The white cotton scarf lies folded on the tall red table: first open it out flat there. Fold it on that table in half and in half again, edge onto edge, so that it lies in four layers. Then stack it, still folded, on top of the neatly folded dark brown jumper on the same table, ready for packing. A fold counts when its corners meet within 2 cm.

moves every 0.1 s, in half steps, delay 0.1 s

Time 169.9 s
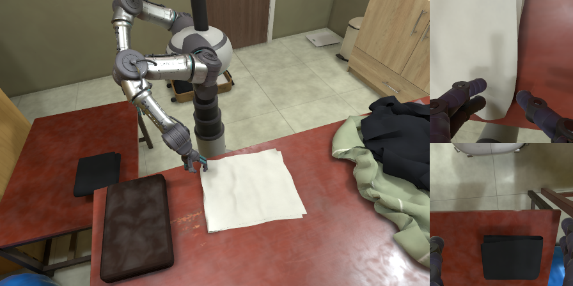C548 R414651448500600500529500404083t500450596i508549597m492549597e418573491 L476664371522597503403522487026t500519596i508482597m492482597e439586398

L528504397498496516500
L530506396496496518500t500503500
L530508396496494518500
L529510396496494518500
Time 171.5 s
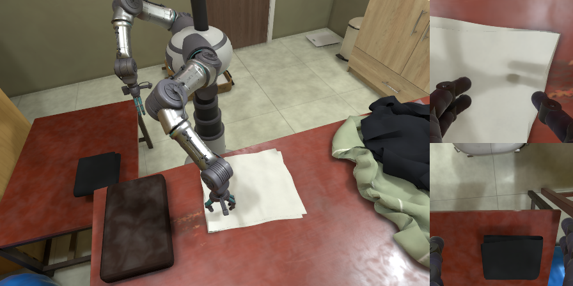C548 R414651448500600500529500404083t500450596i508549597m492549597e418573491 L495667346500600500402500483050t500531596i508470597m492470597e464590377

L557504584500504500500t500512500i500488500m500488500
L557504584t500512500i500488500m500488500e531486496
L556502581t500510499i500490499m500490499
L556502581502502501500
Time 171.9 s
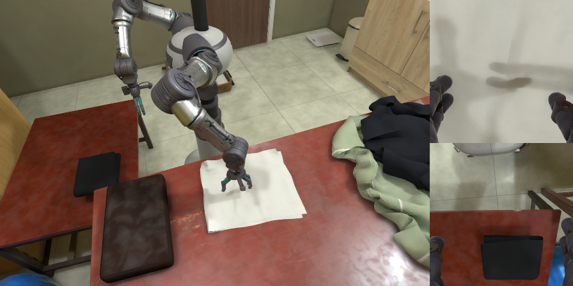C548 R414651448500600500529500404083t500450596i508549597m492549597e418573491 L508668364500600499401500484080t500546596i508454597m492455597e471586376

L556504581502504501500t500503500m500498500
L558504582
L558502582500504500500
L556502581
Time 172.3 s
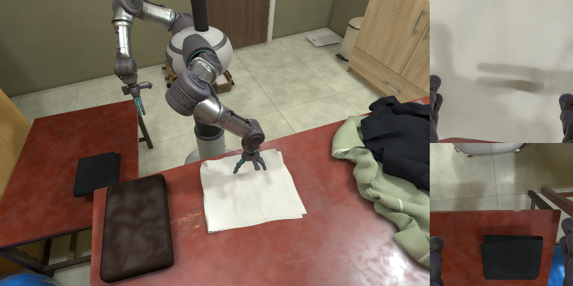C548 R414651448500600500529500404083t500450596i508549597m492549597e418573491 L520669381499600500401499486083t500550596i508451597m492451597e482589374

L556504581
L556504581501504498500
L554502576
L534500548
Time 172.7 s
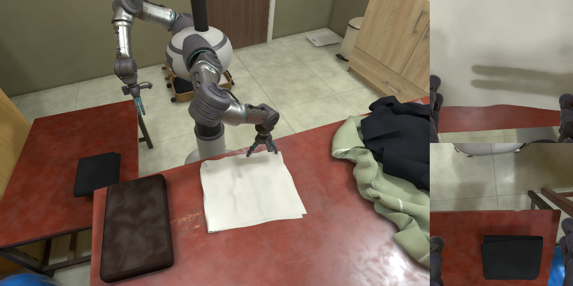C548 R414651448500600500529500404083t500450596i508549597m492549597e418573491 L532670399500600500401500488083t500550596i508451597m492451597e495599372

L511500517
hold
hold
L500516500
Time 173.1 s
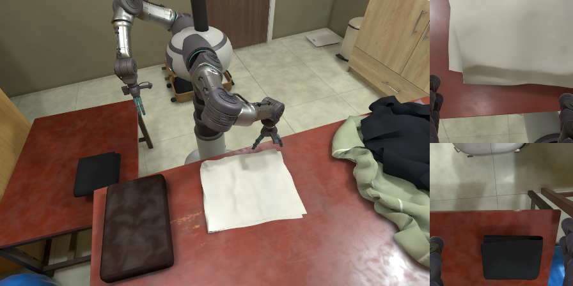C548 R414651448500600500529500404083t500450596i508549597m492549597e418573491 L535670403500600500401500488083t500550596i508451597m492451597e497600373

L499532502500502500500
L499538504
L499534502500502500500
L499524502
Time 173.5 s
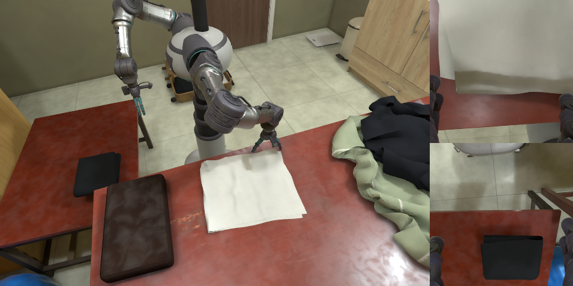C548 R414651448500600500529500404083t500450596i508549597m492549597e418573491 L535676403500600500401500489083t500550596i508451597m492451597e500603373

L499516502
hold
Lt500497500i500502500m500502500
L503504499t500495502i500504502m500503501
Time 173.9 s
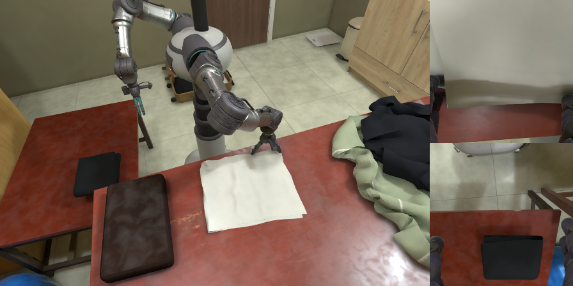C548 R414651448500600500529500404083t500450596i508549597m492549597e418573491 L535679403500600500401500490083t500552595i508450596m492451597e501604373

L504502499t500490503i500508503m500507502
L506502500t500484505i500512504m500511503
hold
L504504499i500510502
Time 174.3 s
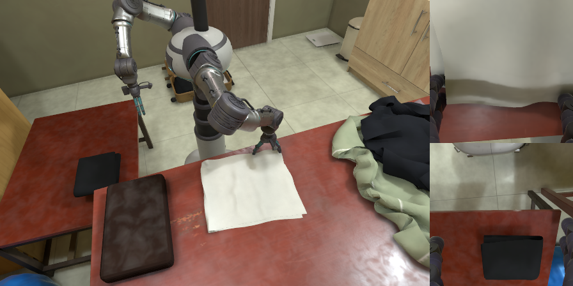C548 R414651448500600500529500404083t500450596i508549597m492549597e418573491 L536679403500600500401500490080t500547597i508454598m492457598e501604373

L504506499t500488503i500509502
L506506500m500505501
L506506500t500489502
L506506500i500506501m500504501
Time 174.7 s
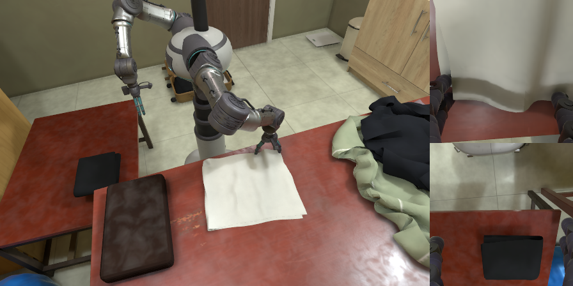C548 R414651448500600500529500404083t500450596i508549597m492549597e418573491 L537678404500600500401500490072t500544598i508459599m492461599e502604373

Lt500490501
L504508499t500490501i500505500m500503500
Li500506500m500504499
Lt500491500
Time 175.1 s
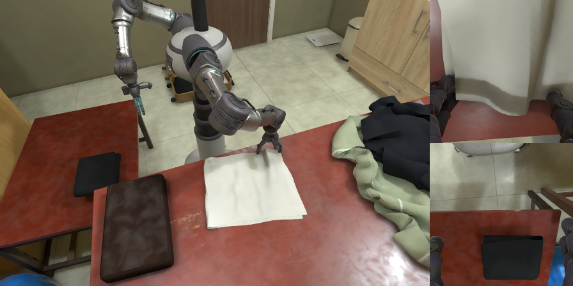C548 R414651448500600500529500404083t500450596i508549597m492549597e418573491 L537678404500600500401500490067t500541598i508462599m492463599e502605374

Lt500489500i500506500m500505500
Lt500488500i500507500m500505500
Lt500489500i500508500m500506500
Lt500489500i500508500m500507500
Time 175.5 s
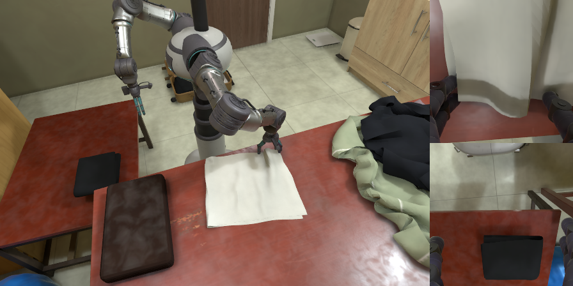C548 R414651448500600500529500404083t500450596i508549597m492549597e418573491 L538678404500600500401500490060t500536597i508464598m492465598e502605374

Lt500492500i500506500m500505500
L500506500t500495499i500504499m500502499
Lt500497499i500502499
hold
Li500502500m500502500
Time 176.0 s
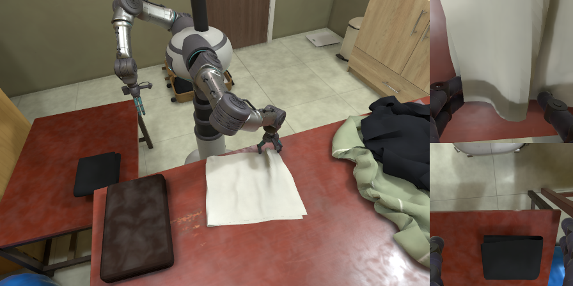C548 R414651448500600500529500404083t500450596i508549597m492549597e418573491 L538678404500600500401500490054t500533596i508468597m492467597e502605374

L500496500t500498500
L500472500
L496448494t500496500i500504500m500503500
L483442481t500491500i500507500m500507500
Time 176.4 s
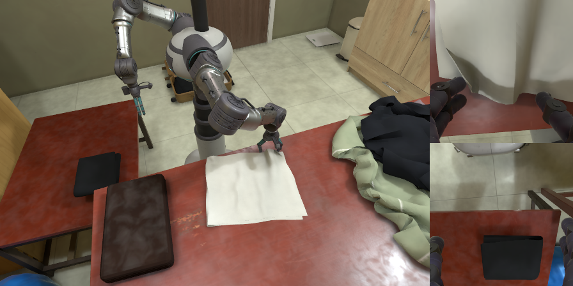C548 R414651448500600500529500404083t500450596i508549597m492549597e418573491 L537673403500600500401500490050t500531596i508470597m492469597e499602373

L471454462500502500500t500502500i500501500m500499500
L453476441t500501500i500502500m500501500
L439492425t500499500i500502500m500502500
L433498419t500493499i500504499m500504499
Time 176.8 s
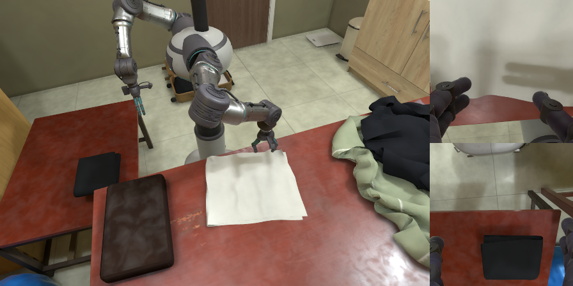C548 R414651448500600500529500404083t500450596i508549597m492549597e418573491 L528667391500600500400500491045t500529596i508473597m492472597e486593373

L434500417t500500499i500501500m500500499
L434502417500502500500t500499500m500502500
L436502418m500501500
L457500447
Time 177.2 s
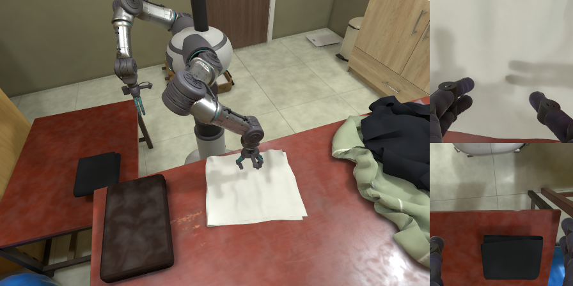C548 R414651448500600500529500404083t500450596i508549597m492549597e418573491 L513667374500600500400501492041t500526596i508474597m492474597e473586376

hold
L499500497
hold
hold
